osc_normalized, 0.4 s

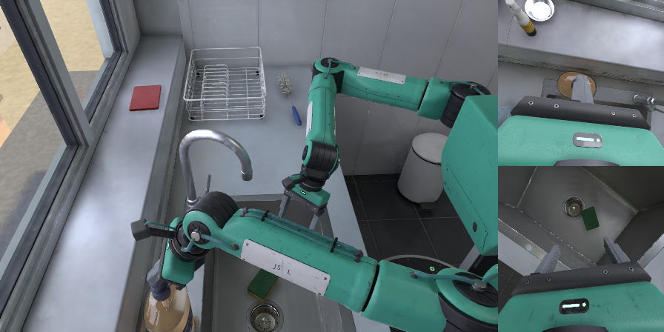R 566 -21 883, 26 27 -93, 71 -71 -1, 88. L 881 241 1077, 59 -1 -80, -1 -100 0, 0. Camera 702 608 1708, -1 -72 -69, -100 3 -2

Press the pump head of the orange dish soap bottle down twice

[0.004, 0.002, -0.003, 0.002, 0.003, 0.000, -0.59, -0.041, 0.000, 0.303, -0.006, 0.005, 0.000, 0.15]
